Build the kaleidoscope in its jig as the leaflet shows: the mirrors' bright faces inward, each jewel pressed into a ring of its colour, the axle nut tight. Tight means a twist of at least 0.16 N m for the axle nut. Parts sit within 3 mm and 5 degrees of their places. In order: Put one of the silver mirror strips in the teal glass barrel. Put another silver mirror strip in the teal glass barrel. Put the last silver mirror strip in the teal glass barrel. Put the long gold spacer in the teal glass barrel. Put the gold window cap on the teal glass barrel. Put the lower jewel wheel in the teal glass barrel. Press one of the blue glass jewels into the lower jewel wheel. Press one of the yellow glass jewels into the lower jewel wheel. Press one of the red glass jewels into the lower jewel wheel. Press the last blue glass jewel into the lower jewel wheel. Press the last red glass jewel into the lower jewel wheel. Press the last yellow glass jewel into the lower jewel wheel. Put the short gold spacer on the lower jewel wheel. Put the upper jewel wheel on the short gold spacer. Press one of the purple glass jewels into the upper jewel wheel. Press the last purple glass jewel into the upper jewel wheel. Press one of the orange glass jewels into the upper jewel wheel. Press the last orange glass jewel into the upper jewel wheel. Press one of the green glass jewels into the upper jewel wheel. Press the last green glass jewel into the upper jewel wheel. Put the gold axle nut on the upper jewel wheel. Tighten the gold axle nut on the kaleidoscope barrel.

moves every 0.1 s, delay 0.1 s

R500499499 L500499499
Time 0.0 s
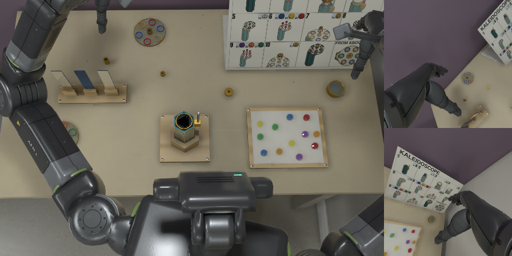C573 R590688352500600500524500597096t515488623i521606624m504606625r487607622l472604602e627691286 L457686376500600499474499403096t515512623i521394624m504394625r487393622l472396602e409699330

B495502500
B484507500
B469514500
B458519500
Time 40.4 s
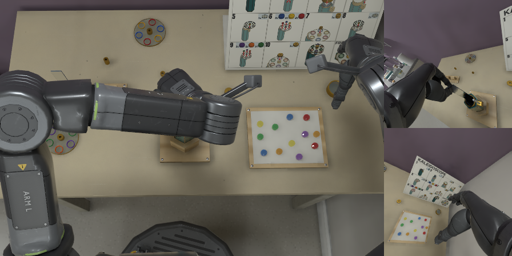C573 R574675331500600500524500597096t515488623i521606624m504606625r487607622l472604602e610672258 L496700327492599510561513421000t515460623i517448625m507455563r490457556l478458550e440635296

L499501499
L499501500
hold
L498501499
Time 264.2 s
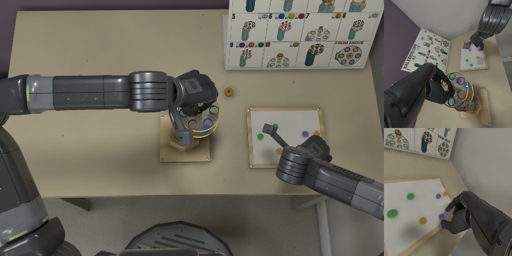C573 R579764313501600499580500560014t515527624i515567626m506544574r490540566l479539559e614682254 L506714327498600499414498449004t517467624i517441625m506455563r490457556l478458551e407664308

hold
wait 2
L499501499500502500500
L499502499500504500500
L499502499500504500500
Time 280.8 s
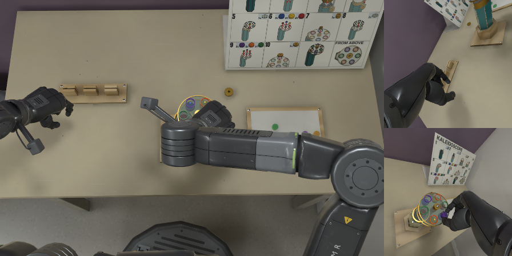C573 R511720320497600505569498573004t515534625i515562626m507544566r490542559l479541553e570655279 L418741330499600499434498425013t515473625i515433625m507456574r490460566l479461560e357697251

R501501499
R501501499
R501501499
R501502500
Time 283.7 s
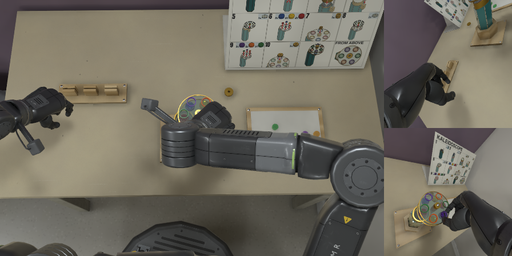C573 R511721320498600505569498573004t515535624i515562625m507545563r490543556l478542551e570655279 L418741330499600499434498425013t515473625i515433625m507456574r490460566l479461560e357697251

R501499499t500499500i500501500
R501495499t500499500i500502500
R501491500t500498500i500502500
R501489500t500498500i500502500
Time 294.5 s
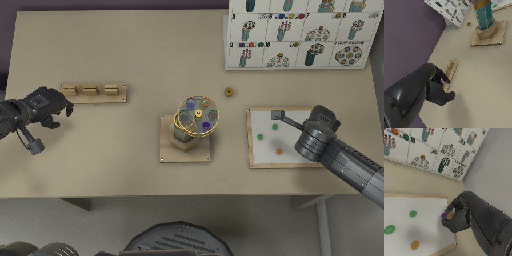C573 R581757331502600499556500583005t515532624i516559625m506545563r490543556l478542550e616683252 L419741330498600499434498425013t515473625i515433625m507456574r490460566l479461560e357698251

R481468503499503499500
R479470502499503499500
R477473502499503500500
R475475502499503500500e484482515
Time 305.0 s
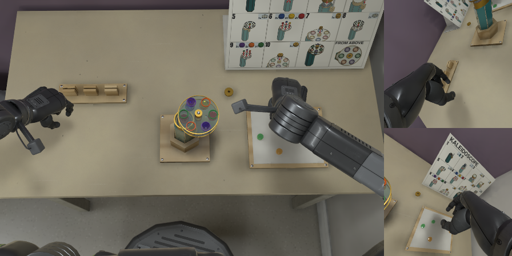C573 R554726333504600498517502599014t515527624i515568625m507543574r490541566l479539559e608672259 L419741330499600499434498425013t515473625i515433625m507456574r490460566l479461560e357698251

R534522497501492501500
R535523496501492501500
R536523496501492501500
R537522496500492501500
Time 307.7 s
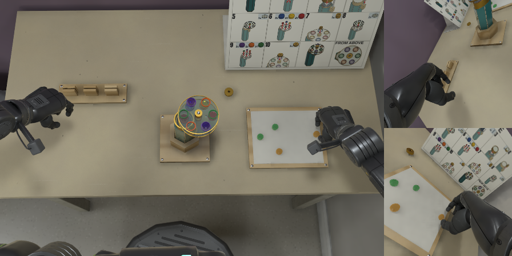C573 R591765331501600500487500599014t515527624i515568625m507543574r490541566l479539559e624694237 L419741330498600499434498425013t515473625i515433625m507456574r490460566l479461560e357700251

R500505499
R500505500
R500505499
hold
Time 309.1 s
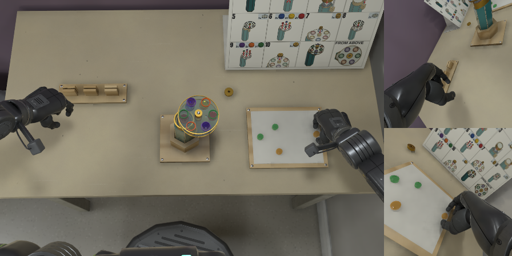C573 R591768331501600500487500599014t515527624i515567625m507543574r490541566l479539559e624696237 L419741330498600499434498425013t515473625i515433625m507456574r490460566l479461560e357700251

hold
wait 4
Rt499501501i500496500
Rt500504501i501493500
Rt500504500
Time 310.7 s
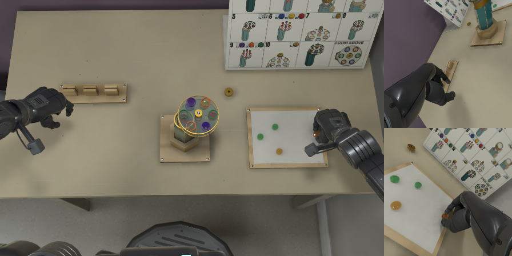C573 R591768331501600500487500599005t515531624i516559625m507544572r490540563l479539558e624695237 L419741330498600499434498425013t515473625i515433625m507456574r490460566l479461560e357700251

Rm500500497
Rm500500497r500500497l500500498
Rm500500497r500500497l500500498
hold
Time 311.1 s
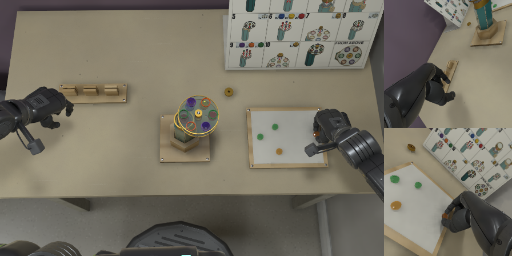C573 R591768331501600500487500599005t515531624i516559625m507544569r490540561l479540555e624695237 L419741330498600499434498425013t515473625i515433625m507456574r490460566l479461560e357700251

Rt502514496m500500497r500501497l500501498
hold
R501499500m500500497l500501498e498494502 Le500491499
R501495500m500501498r499501499
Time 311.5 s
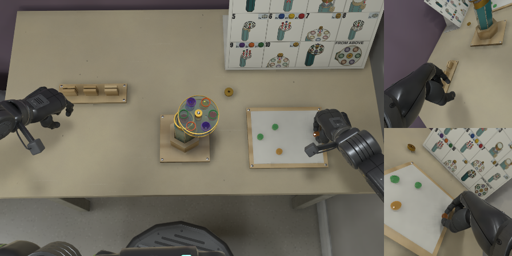C573 R591768331501600500487500599005t515531624i516559625m507544565r491541557l479540552e624695237 L419741330498600499434498425013t515473625i515433625m507456574r490460566l479461560e357699251

R500491500
R499489499
R499482500m500500499r500501499l500501500
R494476501500498500500
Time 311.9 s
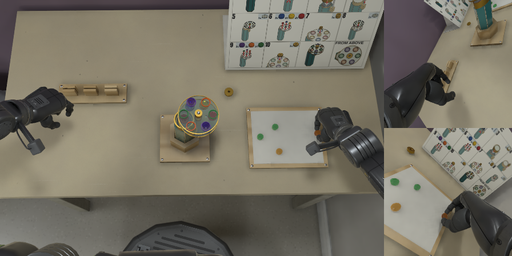C573 R591763331501600500487500599005t516531624i516559625m507545563r490542557l478541551e624692237 L419741330498600499434498425013t515473625i515433625m507456574r490460566l479461560e357697251

R489472501499495501500
R483469502499493501500
R481469502499492501500
R479471502499492501500
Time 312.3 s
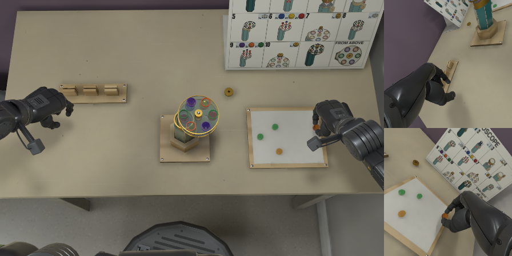C573 R585753331501600499480501598005t516531624i516559625m507545563r490543556l478542551e624690237 L419741330498600499434498425013t515473625i515433625m507456574r490460566l479461560e357697251

R478472502499493501500
R476474502499493501500
R475476502500493501500e495487510
R473478501500494501500
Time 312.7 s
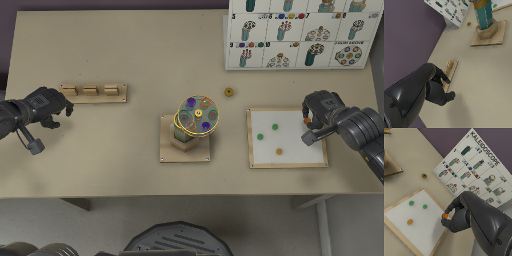C573 R574741332499600498468502595005t516531624i516559625m507545563r490543556l478542551e621684242 L419741330498600499434498425013t515473625i515433625m507456574r490460566l479461560e357698251

R472479501499494501500
R470479502499494501500
R470480502499494501500
R470480502500494501500
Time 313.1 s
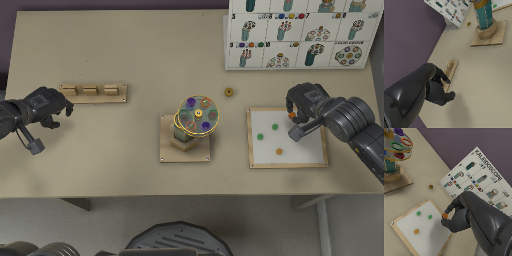C573 R563733333499600497461502592005t516531624i516559625m507545563r490543556l478542551e619681246 L419741330498600499434498425013t515473625i515433625m507456574r490460566l479461560e357698251

R471480502500493501500
R470480502499493501500
R471480502499494501500
R471480502500494501500
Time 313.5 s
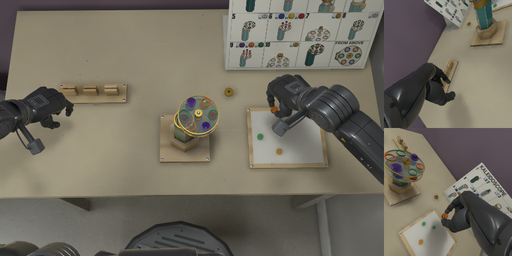C573 R551725333498600496452503588005t516531624i516559625m507545563r490543556l478542551e615677252 L418741330498600499434498425013t515473625i515433625m507456574r490460566l479461560e357698251

R471480502500494501500e486487516
R471481502500494501500 Le500496500
R469480502500494501500
R470486501499494500500
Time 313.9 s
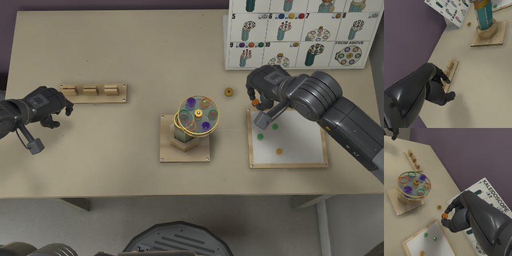C573 R538717334497600495445502583005t516531624i516559625m507545563r490543556l478542551e609672259 L418741330498600499434498425013t515473625i515433625m507456574r490460566l479461560e357696251

R469485502500494501500
R469491501500494501500e482492516
R468495500499493501500
R468498501499493501500
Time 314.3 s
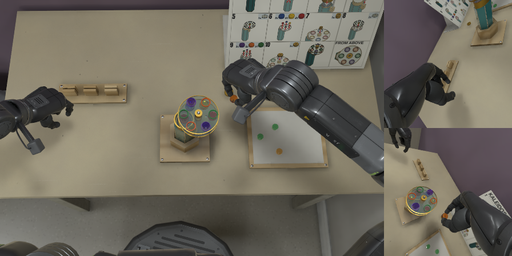C573 R522713335497600494436503577005t516531624i516559625m507545563r490543556l478542551e599669268 L418741330498600499434498425013t515473625i515433625m507456574r490460566l479461560e357698251

R468502501500493501500
R474506501500494501500
R482510500500496501500
R492512500
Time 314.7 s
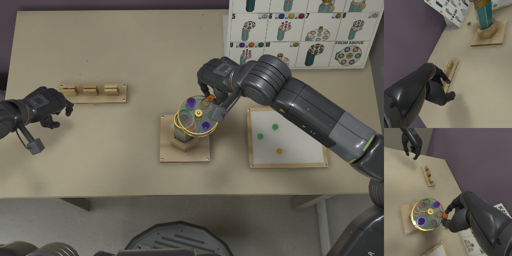C573 R512714335497600493430503572005t516532624i516559625m507545563r490543556l478542551e594670273 L418741330499600499434498425013t515473625i515433625m507456574r490460566l479461560e357698251

R498511499
R501507499
hold
hold
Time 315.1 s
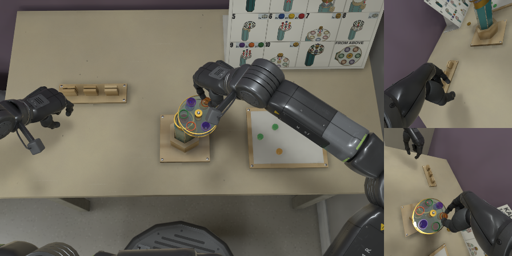C573 R510719335497600493430503571005t516532624i516559625m507545563r490543556l478542551e593672274 L419741330498600499434498425013t515473625i515433625m507456574r490460566l479461560e357698251

hold
hold
hold
R502499498
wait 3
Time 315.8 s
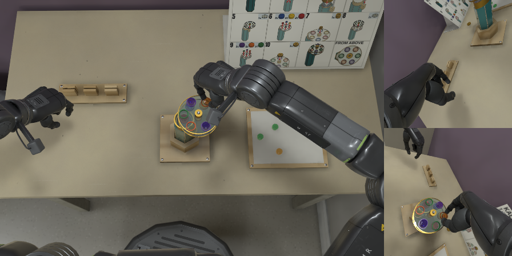C573 R511719335497600493430503571005t516532624i516559625m507545563r490543556l478542551e593673274 L418741330498600499434498425013t515473625i515433625m507456574r490460566l479461560e357698251

hold
R499499499
R499500500
R499500500
hold
R500500499t500514496i502488496
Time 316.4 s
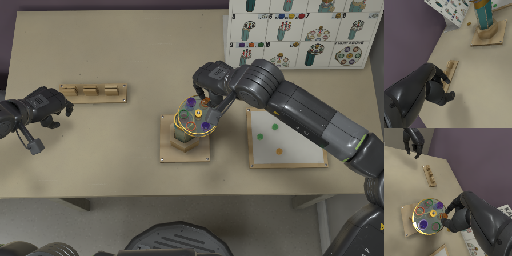C573 R510719335497600493430503571005t516532624i516559625m507545563r490543556l478542551e593673275 L418741330498600499434498425013t515473625i515433625m507456574r490460566l479461560e357698251

R500501499
hold
R501501499
hold
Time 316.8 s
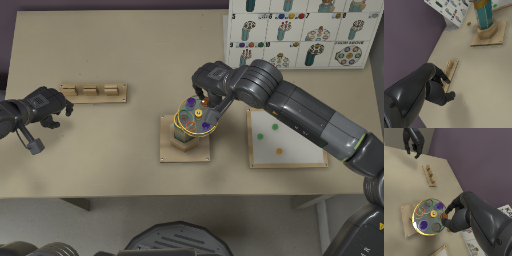C573 R510720335497600493430503571005t515532624i516559625m507545563r490543556l478542551e593673275 L418741330498600499434498425013t515473625i515433625m507456574r490460566l479461560e357698251

R501501499
hold
R501501499
hold
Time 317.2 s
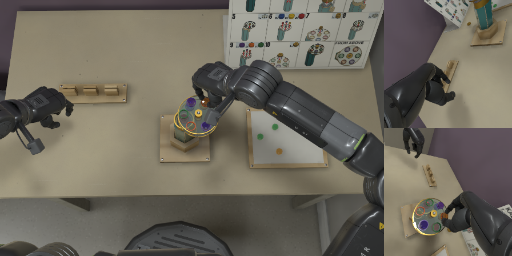C573 R510720335497600493430503571005t515532624i516559625m507545563r490543556l478542551e593673275 L418741330498600499434498425013t515473625i515433625m507456574r490460566l479461560e357698251

R501501498
hold
R501501499
Re498497500
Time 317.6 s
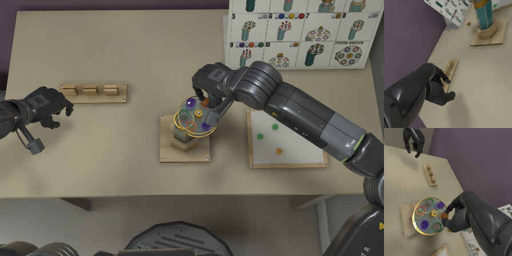C573 R510721335497600493430503571005t515532624i516559625m507545563r490543556l478542551e593673275 L418741330498600499434498425013t515473625i515433625m507456574r490460566l479461560e357698251

R501501499 Le500499500
Re499498501
R501504499 Le500507500
R500500500e499500501 L501498501
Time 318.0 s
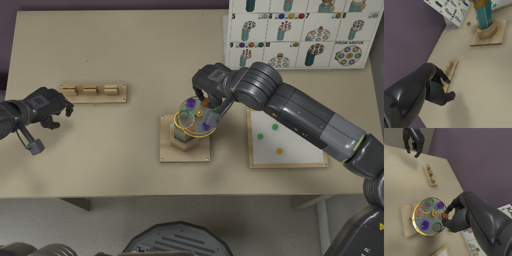C573 R510721335496600493430502571005t514532624i516559625m507545563r490543556l478542551e593673275 L418742330498600499434498425013t515473625i515433625m507456574r490460566l479461560e357699251

Le500492500
Re500505501
L501497499e500494499
R502501499
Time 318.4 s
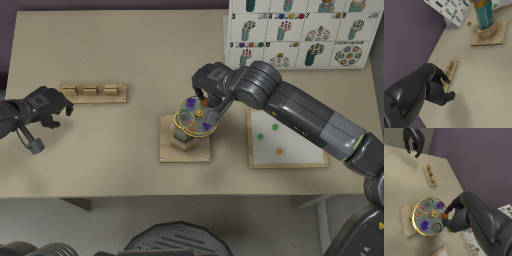C573 R510721335497600493430503571005t514532624i516559626m507545563r490543556l478542551e593674275 L419741330499600499434499425013t515473625i515433625m507456574r490460566l479461560e357695251

Rt503513496
hold
hold
R501500498
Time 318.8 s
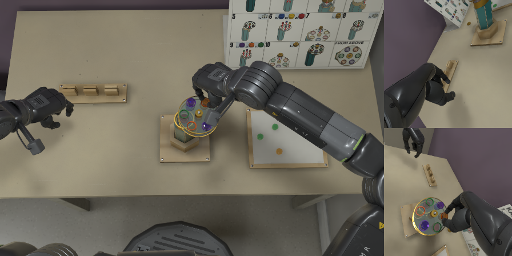C573 R510721336496600493430503571005t515532624i516559626m507545563r490543556l478542551e593675275 L418741330499600499434498425013t515473625i515433625m507456574r490460566l479461560e357697251

Rt502510497i501491497
R501499499t501503499i501497499
R501497499t500499500i500501500
R501496499t500499500
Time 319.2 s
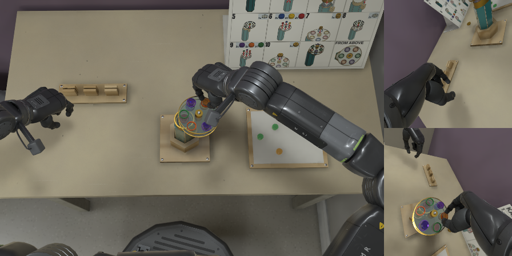C573 R510721335496600493430503571006t515531624i516559626m507545563r490543556l478542551e593675275 L418741330498600499434498425013t515473625i515433625m507456574r490460566l479461560e357697251

R500494499t500498500i500502500
R500488499t500498500i500502500e497491499
R502481498t500495500i499507500m500500502r500499501l500499501 Le500500500
R510477496501503500500t500497500r500499504l500500503e504487493
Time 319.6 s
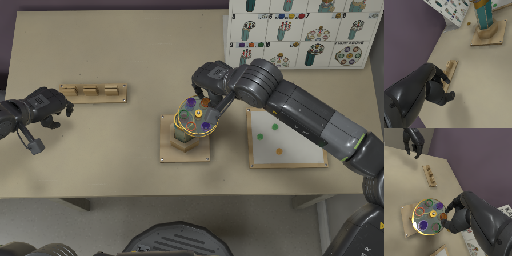C573 R510718335497600493430503571010t515529624i516562626m507545563r490543556l478542551e593673275 L419741330499600499434498425013t515473625i515433625m507456574r490460566l479461560e357696251

R521483494500506499500m500499507l500499504 Le500505500
R531484492502509499500i500501500m500499504r500499507
R538498489501512498500m499499507r500499505l501498505e523494476
R541502488502514498500m499500505r500499505l501498503
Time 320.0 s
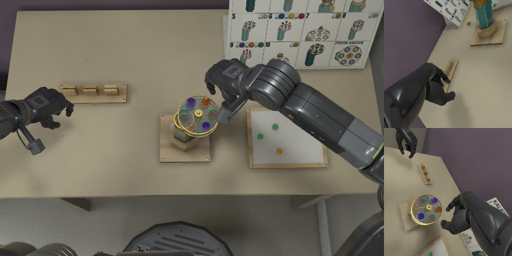C573 R519712333497600495437502578015t515526624i515568626m507543568r490541562l478541555e597670270 L418742330499600499434498425013t515473625i515433625m507456574r490460566l479461560e357697251

R538508487501513498500m499500505r500500502l501499503
R535515488501510499500m500500502r500500502l500500502
R532521488501508499500m500500502r500500501
R530527488500506499500l500500501
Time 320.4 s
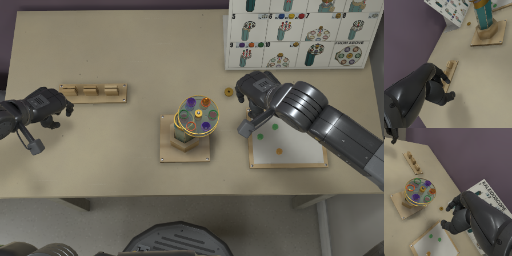C573 R535717329499600497452502587014t515526624i515568626m506543573r490540566l479539559e608669259 L418741330499600499434499425013t515473625i515433625m507456574r490460566l479461560e357697251

R528530488500506499500e516512481
R527533488500506499500
R526532487501506499500
R527532487501506499500
